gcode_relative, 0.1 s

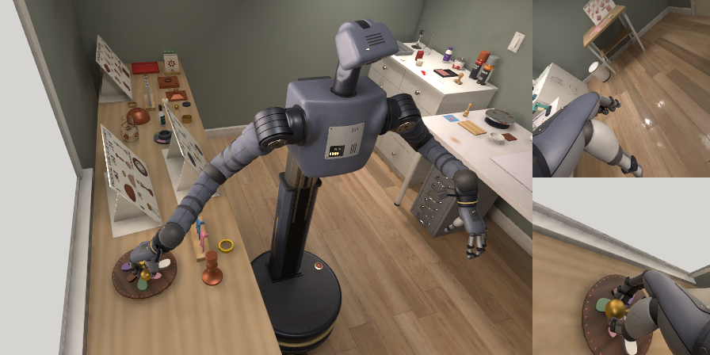R 145 -659 860, 0 0 -100, -44 -90 0, 29, tips 16 22 124, 24 67 126, 7 66 125, -11 43 56, -22 42 50. L 387 380 972, 0 0 -100, -100 0 0, 96, tips 15 12 123, 21 -106 124, 4 -106 125, -13 -107 122, -28 -104 102. Base. Camera 895 -567 1890, -70 29 -65, 32 95 7

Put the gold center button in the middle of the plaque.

T1 G91 G1 X-14.4 Y-2.3 Z-4.7 A0.0 B0.0 C0.0 S14.3
T1 M100 (thumb) -1.7 -0.1 -0.1
